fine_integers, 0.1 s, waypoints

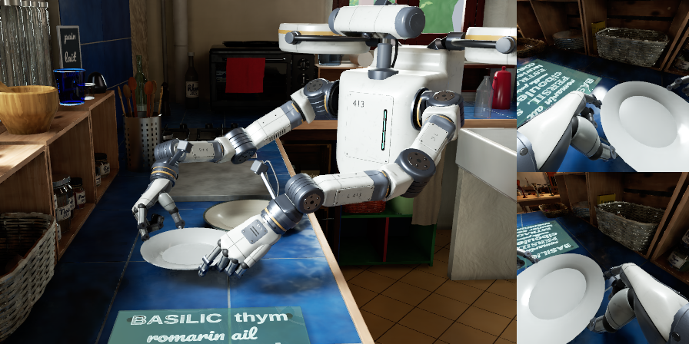R 632 -191 46, 6 58 -82, 99 -14 -3, 46, tips 15 1 124, 22 91 126, 6 34 76, -9 33 67, -20 34 60. L 649 8 46, -5 -57 -82, -100 3 4, 46, tips 15 -1 124, 21 -90 125, 6 -35 76, -9 -33 67, -20 -34 60. Camera 1346 714 518, -72 -63 -27, -66 75 1
63159,-19087,4646,-20127,-17226,-6071,4612,1548,150,12405,2229,9089,12583,609,3433,7560,-934,3315,6696,-1951,3393,6007,64938,808,4587,18396,-18786,5368,4606,1508,-122,12426,2110,-9006,12543,604,-3450,7610,-930,-3294,6717,-1973,-3421,6013

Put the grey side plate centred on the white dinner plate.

63167,-18692,5722,-20034,-17263,-6102,4481,1848,245,12429,2351,8942,12566,607,3511,7482,-967,3295,6652,-1852,3409,6003,64804,353,5652,18273,-18919,5451,4531,1905,-162,12449,2239,-8983,12556,602,-3466,7546,-957,-3242,6655,-1907,-3426,6044
